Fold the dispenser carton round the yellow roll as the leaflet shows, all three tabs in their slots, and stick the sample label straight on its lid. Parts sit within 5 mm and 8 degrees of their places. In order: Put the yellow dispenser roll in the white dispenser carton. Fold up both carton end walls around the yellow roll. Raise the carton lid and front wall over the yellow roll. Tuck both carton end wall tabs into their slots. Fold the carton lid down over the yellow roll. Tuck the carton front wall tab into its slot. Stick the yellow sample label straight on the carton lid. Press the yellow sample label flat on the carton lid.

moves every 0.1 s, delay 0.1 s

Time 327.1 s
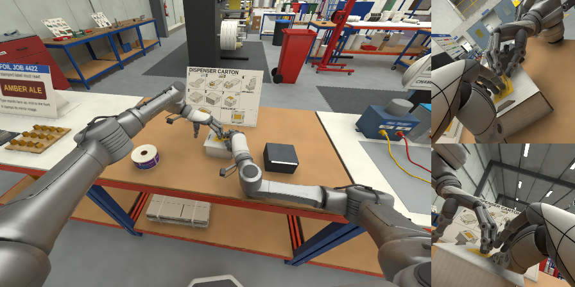C544 R512622383471558576504421562005t517540634i527562636m508561638r489547561e609613302 L494628395535593492409536521103t506531623i525400635m506400636r489398632e428573327

L499505497502500501500m500503499
L499505497503500501500m500503498
L499504497503500501500i501500500
Li501500500m500504500
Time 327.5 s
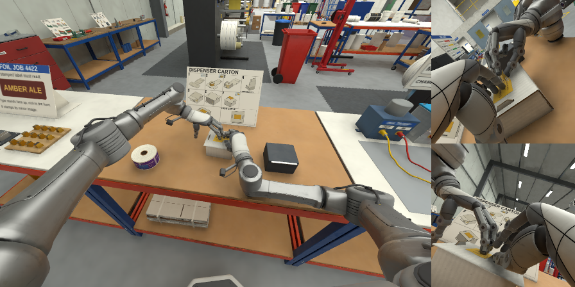C544 R512622384471558576504421562005t517540634i527562636m508561638r489547561e609613302 L494629395536593494410536522103t506531623i524399635m506399634r489398632e426574326

L500503498m501504502
L500503498i502502501m501505503
L500503498501501502500m501506503
Li501502501
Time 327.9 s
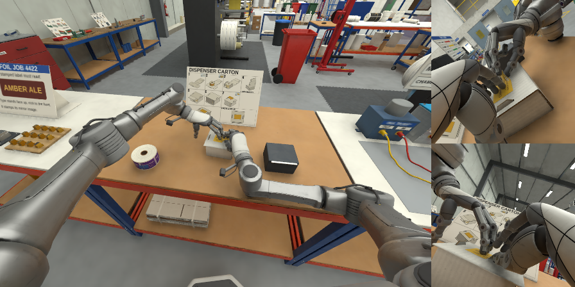C544 R512622384471558576504421562006t517540634i527562636m508561638r489547561e609613302 L494629395536593495410537522103t506531623i526399636m507399635r489398632e425574326

Li500502500m501505502
Li499502500
R501499498 Li498501499m500504501
R501499497 Li497499499m500503500
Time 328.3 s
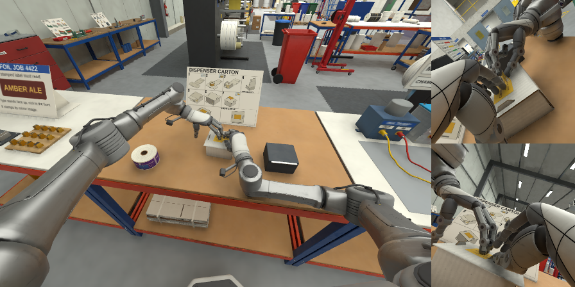C544 R512622384471558576504421562006t517540634i527562636m508561638r489547561e609613302 L494629395537593495410537523103t506531623i526401636m507400636r489398632e425574326

R502498496 Li497498498
R502498496 Li499498499m500503499
R502498496 Li501499500
R502498495 Li502500501m499504500
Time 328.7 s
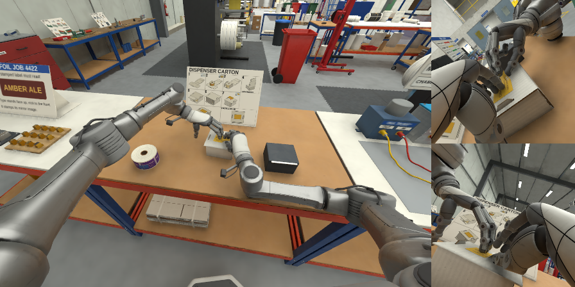C544 R513622382472558576504421562007t517539634i527562636m508561638r489547561e610613301 L494629395536593495410537523103t506531623i523399634m507398635r489398632e425574326

R502498496i500502500m500502500 Lm499505501
Rm499503500 Li502502501m500506502
Ri499502500 Li502503502m500505503
Ri499502500m499503500 Li502504502m501506503
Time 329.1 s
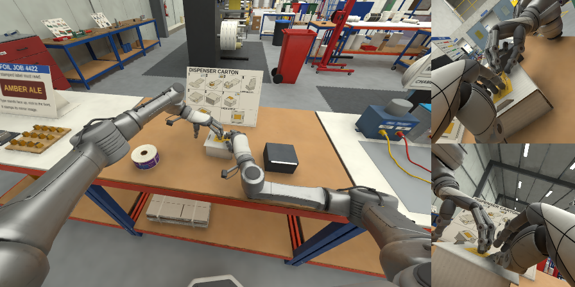C544 R514622382471558576504421562006t517541634i527563636m508563638r489547561e610613301 L494629395536593495410536523103t506531623i525399635m506399635r489398632e426574326

Ri499502500 Lm501505503
Ri499502500m499502500 Li500502500m501505502
Ri499502500m499502500 Li499497499m501504501
R500500500i499501500m500502500 Li497495498m500504499
Rm500502500 Li496495498m500502498
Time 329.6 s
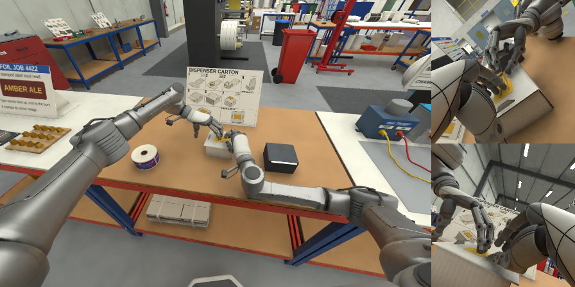C544 R514622382471558576504421562009t517541634i525566636m507566638r489547561e610613301 L494629395537593495410537523103t506531623i526401636m507400637r489398632e426574326

Ri500499499 Li499499499m500501498
Rm500501499 Li501502500m500502499
Rm500500499 Lm500503500
R500499498 Li502504501m500505502
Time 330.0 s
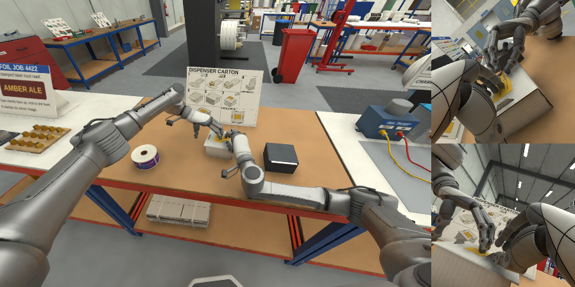C544 R514622382471558576504421562010t517541634i525565635m507568638r489547561e610613301 L494629395536593495410536523103t506531623i524397635m507398634r489398632e426574326

R501498496m500498499 Li502506502m499505503
R502498494 Li503508502m499505503
R503498493 Li502508501m499506503
R503498492m500499499 Li500507500m500505503
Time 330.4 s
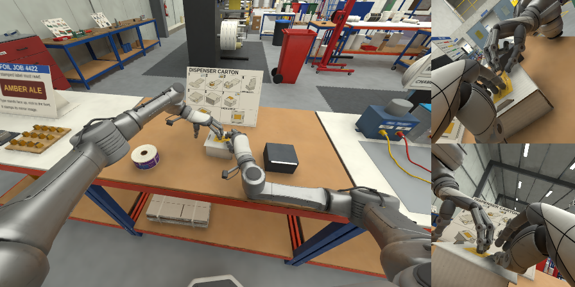C544 R514621381471558576504421562009t517541634i525565635m507567636r489547561e611613300 L494629395536593495410536523103t506531623i526400636m506399635r489398632e426574326

R502497490e504498498 Li499504500
R501498492 Li497500499m501503501
R500499496 Li495496498m501502499
Li495493498m501500498
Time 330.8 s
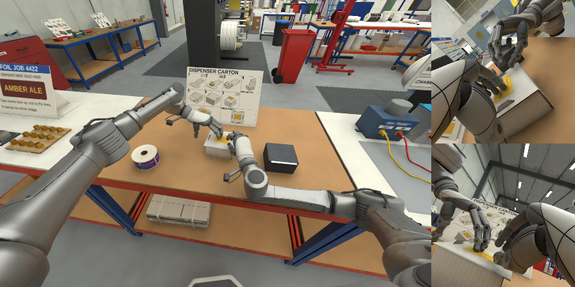C544 R516621377471558576504421562008t517541634i525565635m507565635r489547561e613613299 L494629395537593495410537523103t506531623i526403636m506400637r489398632e426574327

Li496491498m501500498
Li501497500m501502498
R501497497 L500501498i503502501m501503500
R502495493 L499497498i504504502m500505502
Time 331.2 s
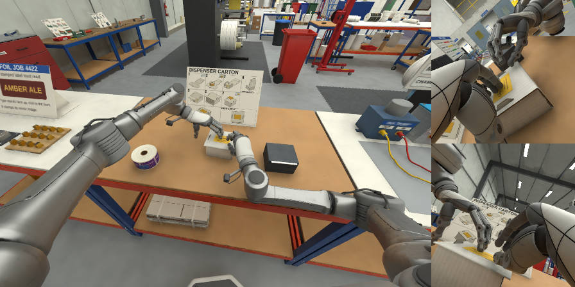C544 R516621377471558576504421562008t517541634i525565635m507565635r489547561e613613299 L494629395536593495410536523103t506531623i521395634m507398633r489398632e426574326

R503493490 L500495497i503504501m500505503
R503491487 L500494496i503505501m499505503
R504490484 L502494494i501502500m499504503
R505490483e507496496 L504496491i499500500m499499501e495498500
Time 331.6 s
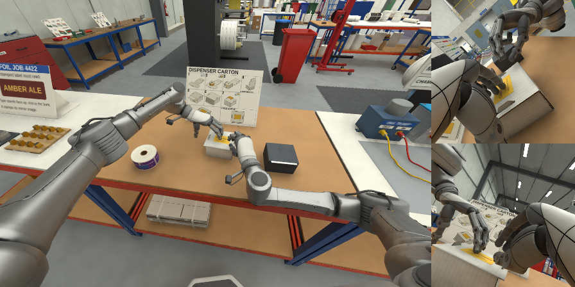C544 R517618373471558576504421562008t517541634i525565635m507565635r489547561e615612297 L494628394535594495409535523103t506531623i526400635m507402636r489398632e424574326

R505491484 L504499490i499498500m500497499
R504492486 L503502492m500496498
R503493488 L502505494i500499500
R502494491 L500505496
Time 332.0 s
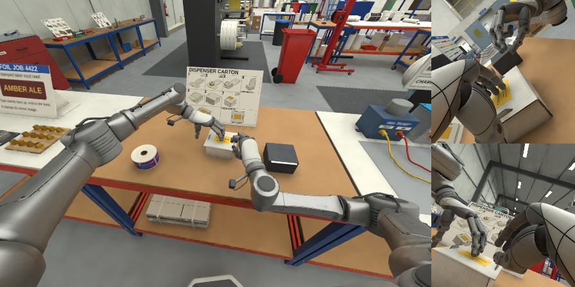C544 R519615367471558576504421562008t517541634i525565635m507565635r489547561e618611295 L496628391534594495409534523103t506531623i525400636m506401636r489398632e421574325

R501496493 L499505498
R501498496 L499505498m501500500
L500505498m502501500
Li499502500m503502501
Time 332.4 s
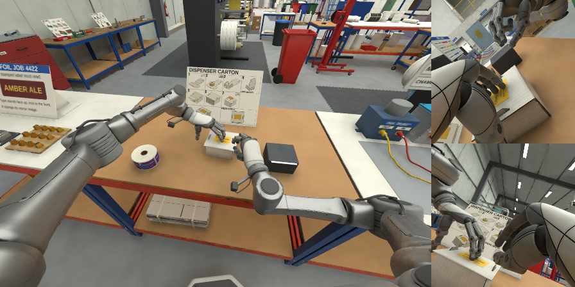C544 R520613364471558576504421562008t517541634i525565635m507565635r489547561e619611294 L496629391536593496409536523103t506531623i525399635m506398635r489398632e421575325

Li499503500m503504502
Lm502505502
Li499503500m501507502
hold
Li500502501m500507502
L499503497i501500501m499507501
L499500498i502499501
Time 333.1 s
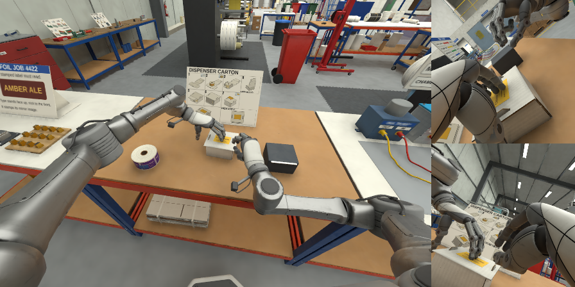C544 R520613364471558576504421562008t517541634i525565635m507565635r489547561e619611294 L496629391536593496410536523103t506531623i524401635m507399636r489398632e421575325

L501498498i503497500m499507500
L503496497500500502500i503496499m499506499
L506495496i500498499m499503498
R499499498 L511497494i498500500m500497498
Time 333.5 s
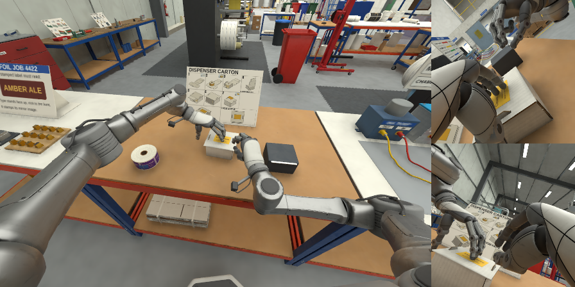C544 R520613364471558576504421562008t517541634i525565635m507565635r489547561e619611293 L497628391535593495409535523103t506531623i527399636m506404636r489398632e420575325

L513499494i498502500m501495500
L510503495m501496501
L505504496m501498501
L501505497m500499500
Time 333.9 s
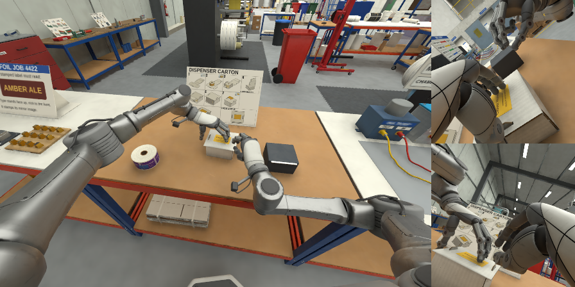C544 R520613364471558576504421562008t517541634i525565635m507565635r489547561e619611293 L502628389534594495409535523103t506531623i525400636m506401635r489398632e422575325

L499505498m500499500
L500505499
L500505499i499500500m501500501
Lm501501502
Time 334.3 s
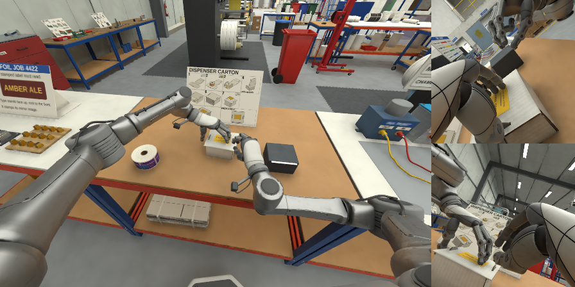C544 R520613364471558576504421562008t517541634i525565635m507565635r489547561e620611293 L502629389536593495409536523103t506531623i525399635m506399634r489398632e423576325

Li499501500m501503503
Lm500504503
Li500502501m500505503
Li500501500
Li501500500m499504501
L500504498
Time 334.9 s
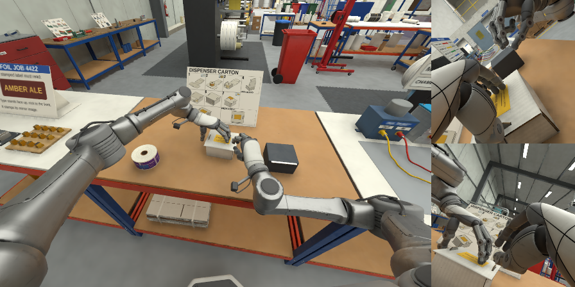C544 R520613364471558576504421562008t517541634i525565635m507565635r489547561e619611294 L502629390537593495410537523103t506531623i524401636m507400636r489398632e422576325

L500501499m499503499e504494502
L500498500m499502498
L500496502m500501498
L501495505499500502500m500499498
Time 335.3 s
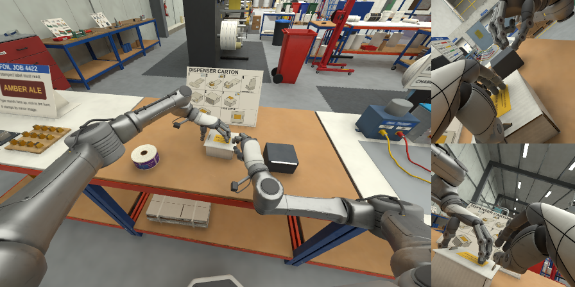C544 R520613364471558576504421562008t517541634i525565635m507565635r489547561e619611293 L502628389535593495409536523103t506531623i525400635m506402635r489398632e422575325

L501496508498500501500m501498500
L502499508498500501500m501498501
L501502505
L500504502
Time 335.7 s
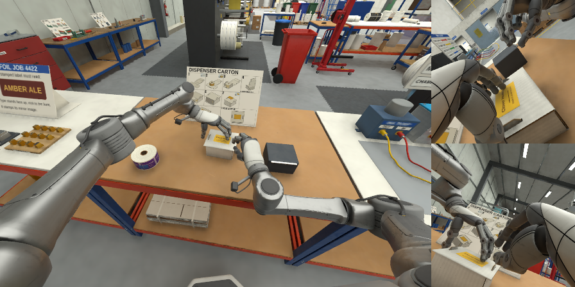C544 R520613364472558576504421562008t517541634i525565635m507565635r489547561e619611293 L503628393534594492409535522103t506531623i525400635m507400635r489398632e430573327

L499504500
L499504498i500499500m499500501
L499505498i499499500m498501502
Lm498503502
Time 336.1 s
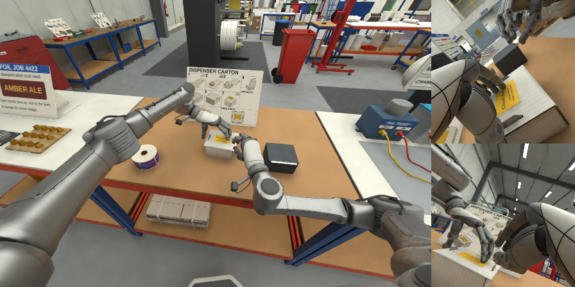C544 R520613364471558576504421562008t517541634i525565635m507565635r489547561e619611294 L503629394535593493409535522103t506531623i525399635m507398634r489398632e433573328

Li499501500m498504503
Lm498506503
Lm498507502
Li501500500m499507501
Lm499508500
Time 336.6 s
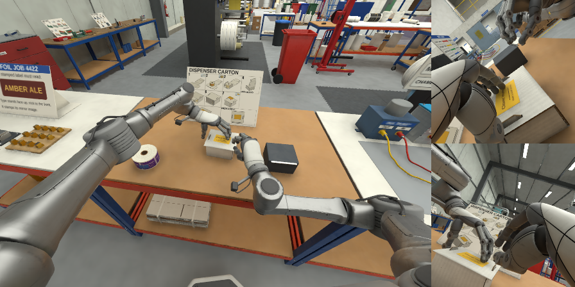C544 R520613364471558576504421562008t517541634i525565635m507565635r489547561e619611294 L503629394536593492410537522103t506531623i524400635m506399636r489398632e433573328

Lm499508499
L500504499m500507499
L500500499m500506499
L498497499
